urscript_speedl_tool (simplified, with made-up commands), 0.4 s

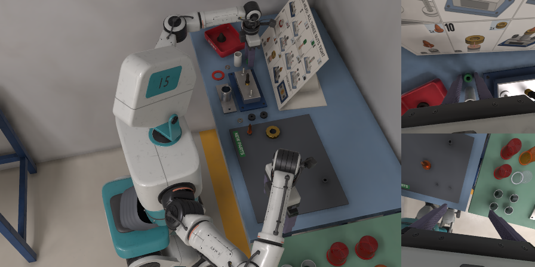R 173 1252 631, 0 100 0, 32 0 -95, 128. L 144 1418 1418, 0 100 0, 20 0 -98, 37. Base. Camera 1425, -4 81 59, 100 4 0

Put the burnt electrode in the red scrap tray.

right: speedl(in_tool([0.000, 0.000, 0.000, 0.00, 0.00, 0.00]), a=5)
right: rq_move(0)
left: speedl(in_tool([0.000, 0.000, -0.085, 0.00, 0.00, 0.00]), a=5)
left: rq_move(181)
set_base([0.000, 0.000, 0.000])
